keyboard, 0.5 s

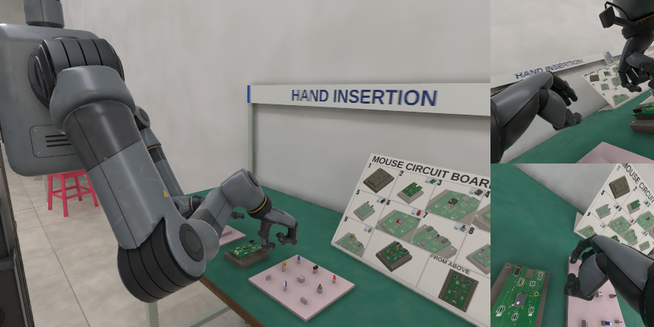R 90 416 762, 3 100 3, 94 -4 35, 10, tips 17 28 108, 26 65 109, 6 44 75, -13 40 67. L -6 374 928, 88 47 -5, -47 88 -11, 26, tips 17 -26 124, 25 -68 125, 6 -68 124, -13 -41 66. Base. Camera 460, 0 24 97, 100 0 0

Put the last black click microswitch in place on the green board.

R> d79 f7 s61
